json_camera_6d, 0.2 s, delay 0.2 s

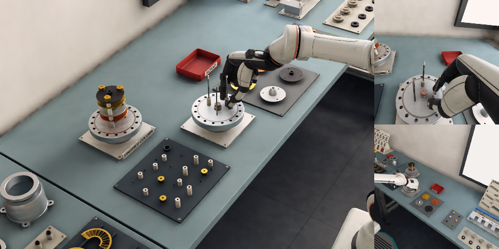R 117 -76 1608, -34 81 48, -41 -58 70, 8, tips 21 45 177, 23 86 177, 9 63 91, -15 60 81, -32 59 74. Base. Camera 1079, -5 -75 -66
{"arm": {"position": [0.117, -0.076, 1.608], "rotation": [-0.849, -0.040, -0.527, -0.408, -0.583, 0.702], "gripper": 0.008, "thumb": [0.021, 0.045, 0.177], "index": [0.023, 0.086, 0.177], "middle": [0.009, 0.063, 0.091], "ring": [-0.015, 0.060, 0.081], "little": [-0.032, 0.059, 0.074]}, "base": [0.000, 0.000, 0.000]}

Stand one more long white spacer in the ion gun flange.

{"arm": {"position": [0.116, -0.099, 1.588], "rotation": [-0.849, -0.040, -0.527, -0.408, -0.583, 0.702], "gripper": 0.011, "thumb": [0.022, 0.044, 0.177], "index": [0.021, 0.089, 0.179], "middle": [0.008, 0.062, 0.104], "ring": [-0.015, 0.058, 0.090], "little": [-0.031, 0.057, 0.081]}, "base": [0.000, 0.000, 0.000]}
